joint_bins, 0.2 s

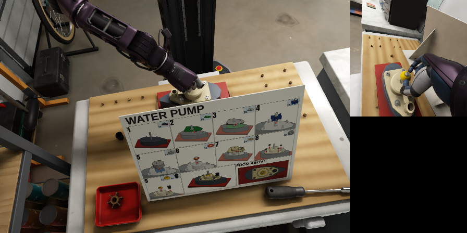R joints 106 72 -122 113 103 -33 5, 450 -201 131, -13 27 -95, 85 52 3, 13, tips 14 21 91, 15 55 92, 6 38 53, -9 36 47, -18 35 43. Torso joints 691. Base. Camera 851 -339 737, -46 7 -88, 35 93 -11

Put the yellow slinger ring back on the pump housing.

121 126 126 127 122 135 130 0 128 128 128 128 128 128 128 128 128 128 128 128 128 128 128 128 128 128 128
